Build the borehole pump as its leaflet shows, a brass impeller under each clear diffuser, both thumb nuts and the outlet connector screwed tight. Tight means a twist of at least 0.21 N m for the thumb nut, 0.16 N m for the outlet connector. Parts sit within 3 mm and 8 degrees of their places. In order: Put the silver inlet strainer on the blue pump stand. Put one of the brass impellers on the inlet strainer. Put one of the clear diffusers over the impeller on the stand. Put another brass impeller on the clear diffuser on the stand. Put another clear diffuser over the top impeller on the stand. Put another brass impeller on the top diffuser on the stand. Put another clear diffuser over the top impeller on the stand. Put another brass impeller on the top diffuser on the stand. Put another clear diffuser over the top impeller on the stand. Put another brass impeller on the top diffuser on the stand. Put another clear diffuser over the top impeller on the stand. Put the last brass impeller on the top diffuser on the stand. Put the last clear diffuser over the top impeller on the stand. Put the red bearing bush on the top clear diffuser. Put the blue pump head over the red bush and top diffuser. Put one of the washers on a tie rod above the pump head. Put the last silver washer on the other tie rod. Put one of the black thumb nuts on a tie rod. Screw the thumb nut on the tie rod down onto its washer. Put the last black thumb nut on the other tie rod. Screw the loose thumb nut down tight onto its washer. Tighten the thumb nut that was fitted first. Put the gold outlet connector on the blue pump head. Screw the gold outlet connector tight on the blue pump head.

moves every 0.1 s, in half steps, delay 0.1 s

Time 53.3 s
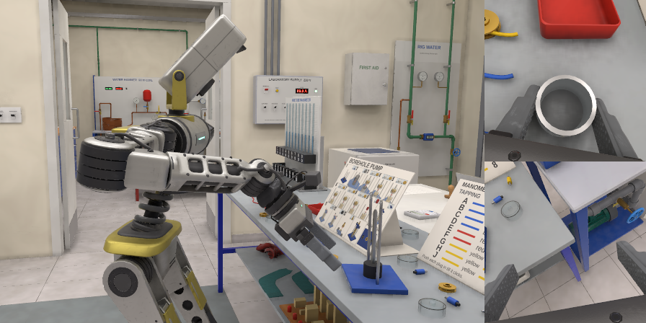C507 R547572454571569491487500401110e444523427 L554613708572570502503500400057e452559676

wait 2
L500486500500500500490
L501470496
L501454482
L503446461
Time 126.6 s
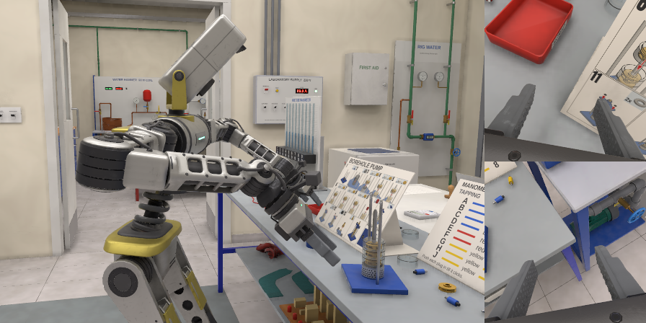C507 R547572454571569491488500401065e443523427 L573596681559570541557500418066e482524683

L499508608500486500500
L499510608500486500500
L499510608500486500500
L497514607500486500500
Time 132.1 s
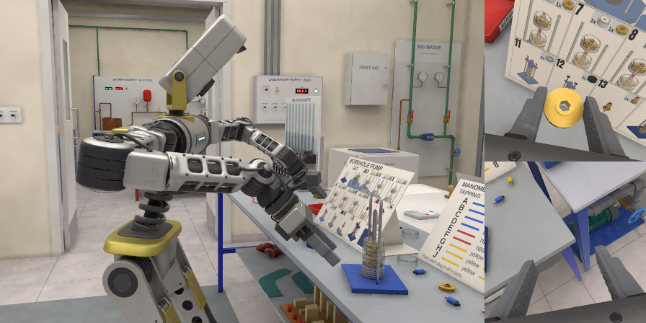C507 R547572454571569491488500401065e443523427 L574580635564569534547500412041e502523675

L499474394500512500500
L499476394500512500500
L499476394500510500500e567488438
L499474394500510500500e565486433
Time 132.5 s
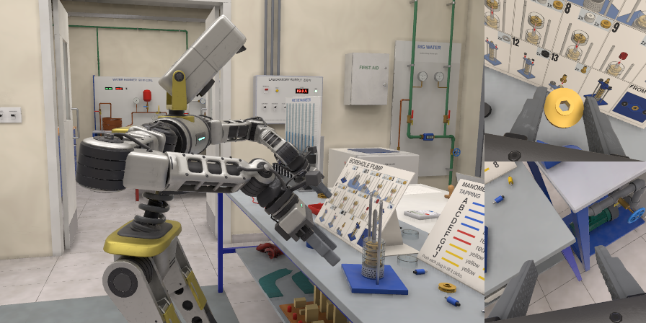C507 R547572454571569491488500401065e443523427 L574575611566569528539500408041e517522663

L499474394500510500500e561488426
L499474394500512500500e555488424
Re500498500 L499472394500512500500e548488420
L501476394498510499500e542490416
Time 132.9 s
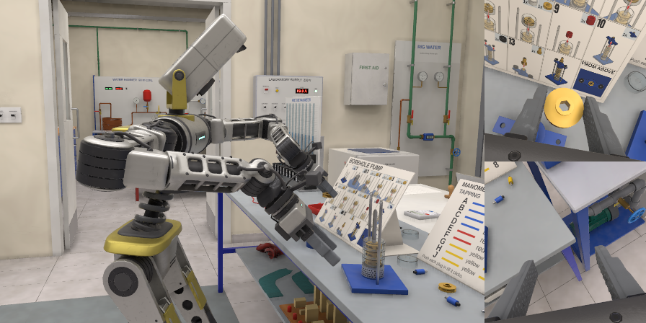C507 R547572454571569491488500401065e444522427 L574569588568570523532500405041e529519646

L503476395498510499500e536490410
L507472394500512500500
L511472395500512500500
L517474395500512500500
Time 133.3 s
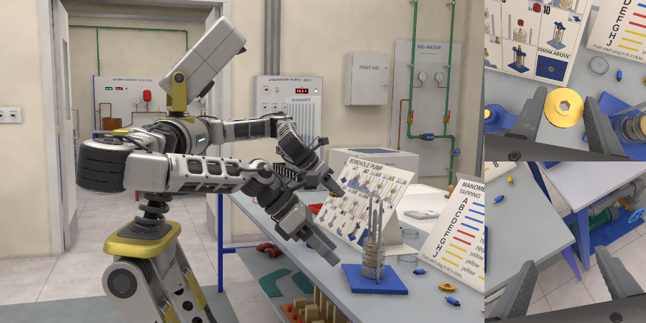C507 R547572454571570491488500401065e443524427 L575563565570570518524500403041e536517627

L523474396498512499500
L527474397498512499500
L529474398501512498500
L527474404501510498500
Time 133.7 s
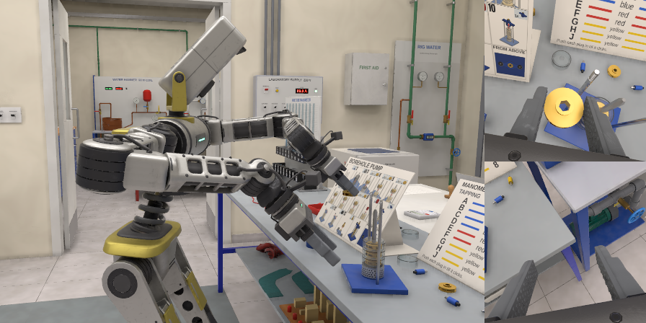C507 R547572454571569491488500401065e443524427 L581558542571570512516501401041e537515608

L525476413498510499500
L517482438498508499500
L512490464
L507494483
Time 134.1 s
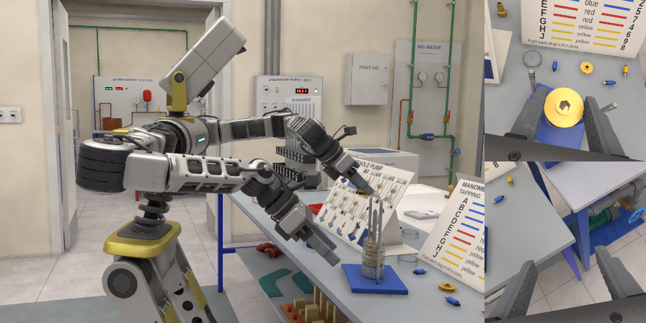C507 R547572454571569491488500401065e443524427 L584554528571570508511500401041e535514595

hold
hold
hold
hold
L512504501
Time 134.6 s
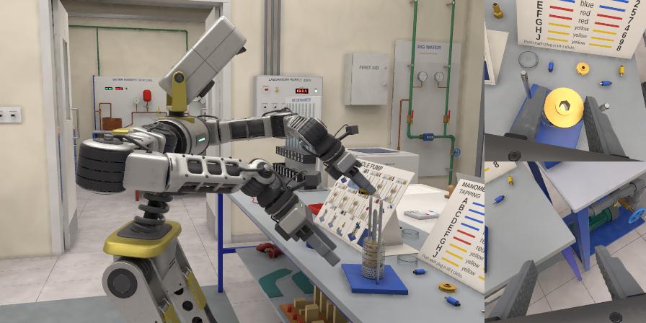C507 R547572454571569491488500401065e443524427 L585554527571570508511500401041e535514595

L524508503
L530520504
L530530504
L518540503
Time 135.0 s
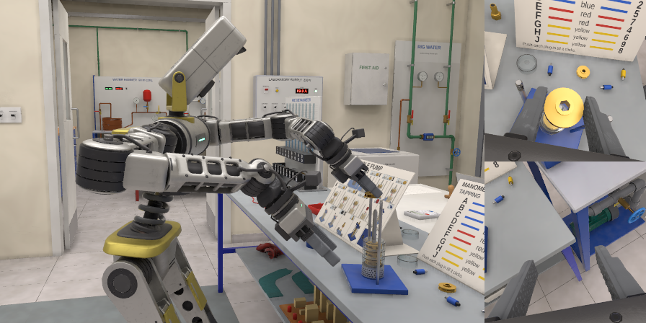C507 R547572454571569491488500401065e443524427 L591558528571570508511500401041e536517594

L504544499500502500500
L501538498
L500530500
L500534500
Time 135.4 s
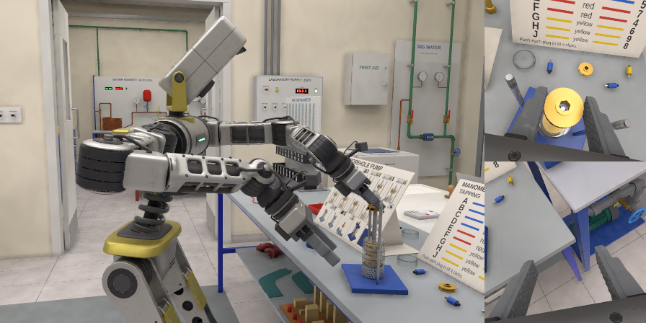C507 R547572454571569491488500401065e443524427 L591566528571570507510500401041e536521594

L500546500
L499558502
L499564502e498526493
L500556500
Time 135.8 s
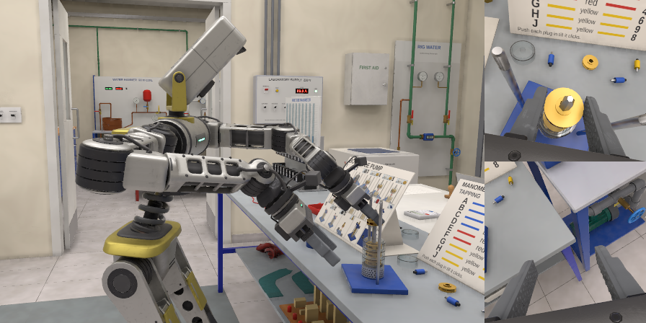C507 R547572454571569491488500401065e443523427 L591578528571570507510500401041e535527593

L500542500
L500528500
L500514500
L500506500
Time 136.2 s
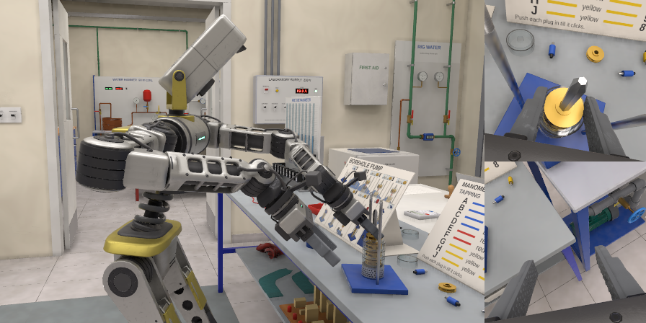C507 R547572454571570491488500401065e443523427 L591585528571570507510500401041e535530592

hold
hold
L500500500500500500514
L500500500500500500509
hold
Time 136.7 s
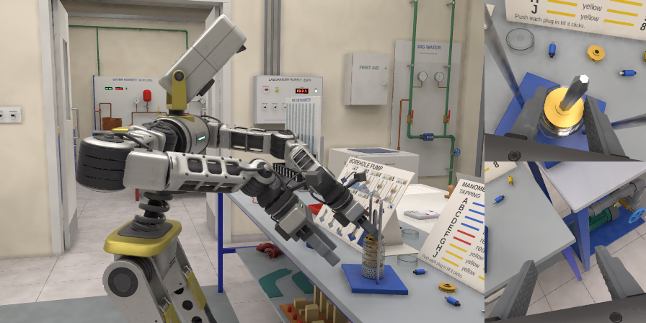C507 R547572454571569491488500401065e443523427 L591585528571570507510500401055e535530592

hold
L492498500
L480496498
L459492497
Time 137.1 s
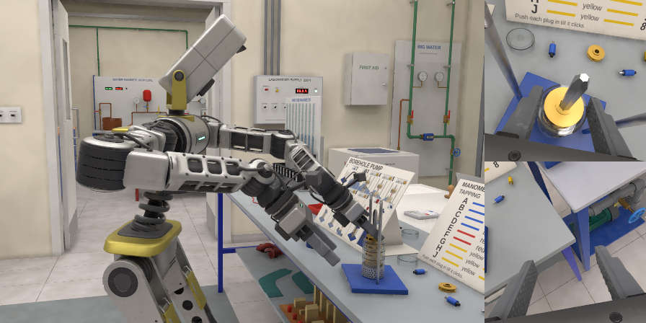C507 R547572454571569491488500401065e443523427 L590585528571570507510500401050e535530593

L437488495
L421482494
L413474498
L412464502
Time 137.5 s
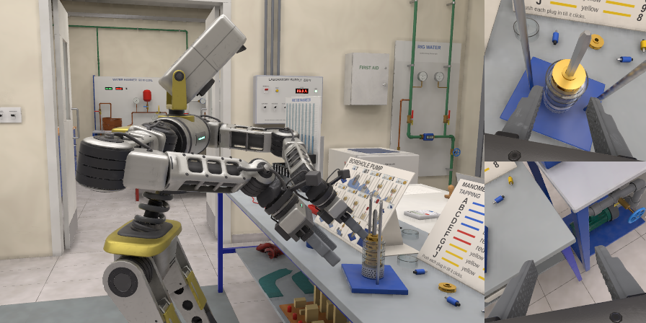C507 R547572454571569491488500401065e443523427 L576582527572569507510500400050e535528594

L417456508
L431462509
L452472507e500476494
L474486503e500476494
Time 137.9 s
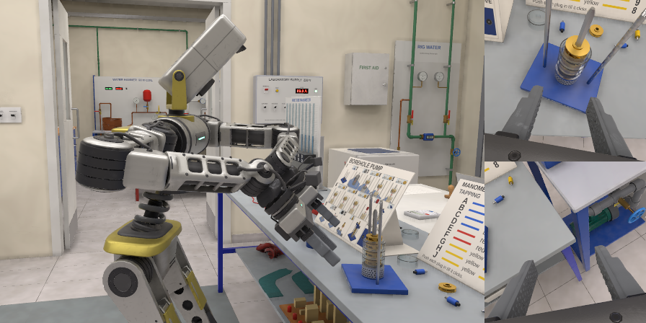C507 R547572454571569491488500401065e443523427 L559574529572569507510499400050e536523594

Le498486493
L498500501
hold
hold
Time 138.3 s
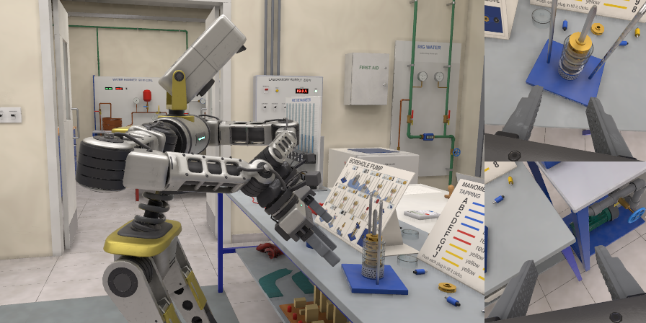C507 R547572454571569491488500401065e443523427 L557572529571570507510500401050e536522594

B500500499
B500500494
B500500488
B500500481
B500500474
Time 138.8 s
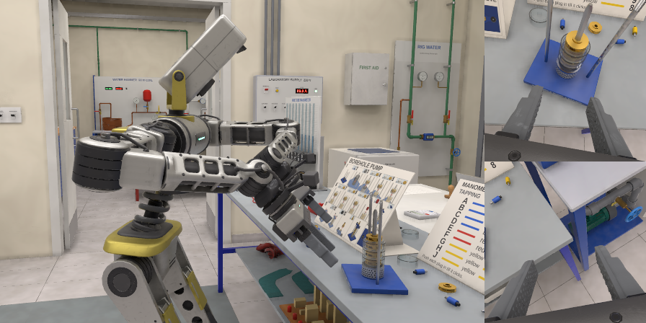C507 R544572451571569490485500401065e439523427 L556572526572570506508500400050e537522591

R498500500500502500500 L500500498 B500500468
B500500463
B500500457
R500500498 B500500451
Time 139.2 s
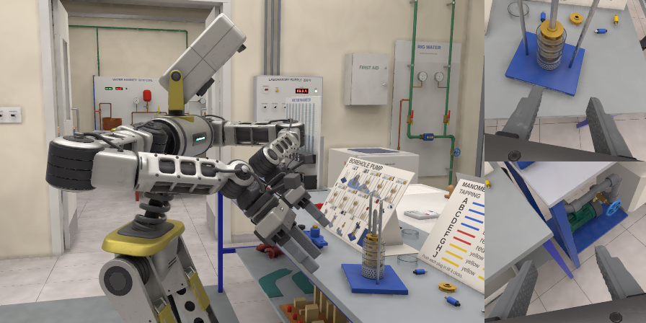C507 R532572442570569482474500403065e424523428 L552572514572570498498500400050e540522580

B500500446
B500500441
R498500500 B500500436
B500500432
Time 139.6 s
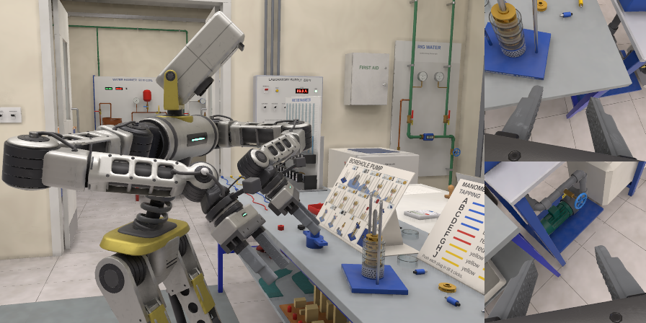C507 R511572428565569470458500409065e401523434 L543572497570570486481500402050e542522562

L498500498 B500500429
B500500426
B500500423
B500500420
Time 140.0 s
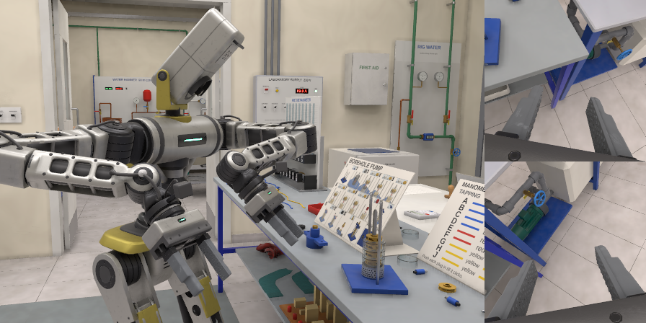C507 R481572416557569457439500420065e375523447 L527572476566570471460500409050e540522540

B500500418
B500500417
B500500416
B500500416
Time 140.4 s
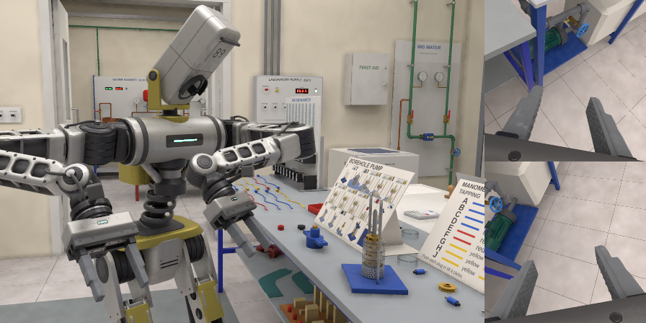C507 R444572412545569444421500438065e349523468 L504572458556570456438500422050e533522516

B500500416
B500500417
B500500418
B500500420
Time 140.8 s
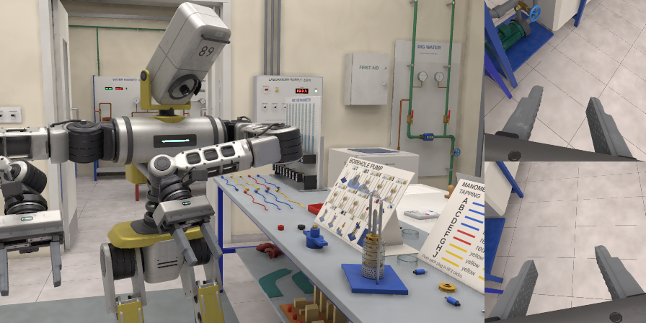C507 R407572416529569434408500460065e329523494 L477572446543570443420500440050e519522495

B500500422
B500500424
B500500427
B500500431
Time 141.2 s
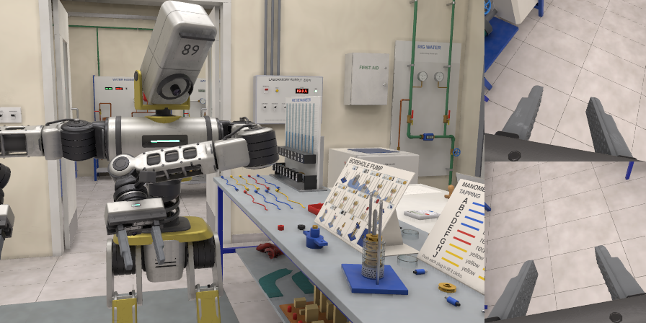C507 R375572429513569429401500483065e317523523 L449572441528570434408500460050e503522479

B500500435
B500500439
B500500444
B500500449
